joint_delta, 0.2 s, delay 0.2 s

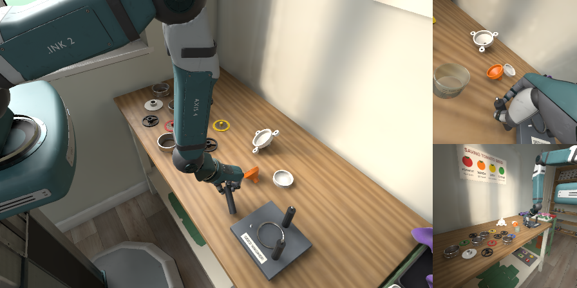R joints 10 65 122 -44 0, 486 -57 54, 0 0 -100, 99 -17 0, 8, tips 16 30 124, 15 61 125, 7 45 62. Torso joints 823. Camera 259 -436 718, 30 62 -72, 90 -43 0

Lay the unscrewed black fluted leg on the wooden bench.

R489514489497502492t500508498i501490497m500500500
